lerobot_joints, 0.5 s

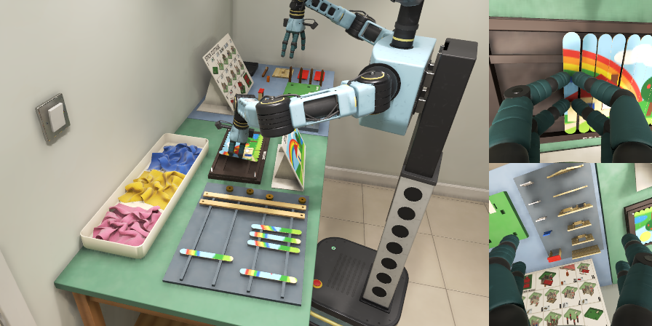R joints 90 48 -65 91 -89 115 134, 495 -253 321, 0 0 -100, 0 100 0, 112, tips 19 -66 131, 19 66 131, -19 66 131, -19 -66 131. L joints 80 49 -101 98 -106 63 -17, 510 199 48, 18 -8 -98, 33 -94 13, 1, tips 19 9 129, 19 -8 129, -19 -8 129, -19 9 130. Torso joints 713. Base. Camera -69 1231 798, 39 -74 -56, -88 -48 2
{"right_j1.pos": 90.1, "right_j2.pos": 47.9, "right_j3.pos": -65.1, "right_j4.pos": 91.3, "right_j5.pos": -89.3, "right_j6.pos": 114.9, "right_j7.pos": 133.6, "right_grip.pos": 100, "right_thumb_x.pos": 18.6, "right_thumb_y.pos": -65.8, "right_thumb_z.pos": 131.2, "right_index_x.pos": 18.6, "right_index_y.pos": 65.7, "right_index_z.pos": 131.2, "right_middle_x.pos": -18.6, "right_middle_y.pos": 65.7, "right_middle_z.pos": 131.2, "right_ring_x.pos": -18.6, "right_ring_y.pos": -65.7, "right_ring_z.pos": 131.2, "left_j1.pos": 79.6, "left_j2.pos": 49.0, "left_j3.pos": -100.6, "left_j4.pos": 98.2, "left_j5.pos": -105.6, "left_j6.pos": 63.0, "left_j7.pos": -16.6, "left_grip.pos": 1, "left_thumb_x.pos": 18.7, "left_thumb_y.pos": 9.3, "left_thumb_z.pos": 129.4, "left_index_x.pos": 18.6, "left_index_y.pos": -8.2, "left_index_z.pos": 129.1, "left_middle_x.pos": -18.6, "left_middle_y.pos": -8.2, "left_middle_z.pos": 129.3, "left_ring_x.pos": -18.6, "left_ring_y.pos": 9.1, "left_ring_z.pos": 129.7, "t1.pos": 713.4, "forward.pos": 0.0, "left.pos": 0.0, "turn_left.pos": 0.0}

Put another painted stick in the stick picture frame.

{"right_j1.pos": 90.1, "right_j2.pos": 47.9, "right_j3.pos": -65.1, "right_j4.pos": 91.3, "right_j5.pos": -89.3, "right_j6.pos": 114.9, "right_j7.pos": 133.6, "right_grip.pos": 100, "right_thumb_x.pos": 18.6, "right_thumb_y.pos": -65.8, "right_thumb_z.pos": 131.2, "right_index_x.pos": 18.6, "right_index_y.pos": 65.7, "right_index_z.pos": 131.2, "right_middle_x.pos": -18.6, "right_middle_y.pos": 65.7, "right_middle_z.pos": 131.2, "right_ring_x.pos": -18.6, "right_ring_y.pos": -65.7, "right_ring_z.pos": 131.2, "left_j1.pos": 78.6, "left_j2.pos": 50.0, "left_j3.pos": -99.8, "left_j4.pos": 97.2, "left_j5.pos": -102.7, "left_j6.pos": 61.1, "left_j7.pos": -19.7, "left_grip.pos": 12, "left_thumb_x.pos": 18.7, "left_thumb_y.pos": 15.3, "left_thumb_z.pos": 131.4, "left_index_x.pos": 18.6, "left_index_y.pos": -15.2, "left_index_z.pos": 131.2, "left_middle_x.pos": -18.6, "left_middle_y.pos": -15.3, "left_middle_z.pos": 131.3, "left_ring_x.pos": -18.6, "left_ring_y.pos": 15.2, "left_ring_z.pos": 131.7, "t1.pos": 713.4, "forward.pos": 0.1, "left.pos": 0.0, "turn_left.pos": 0.0}
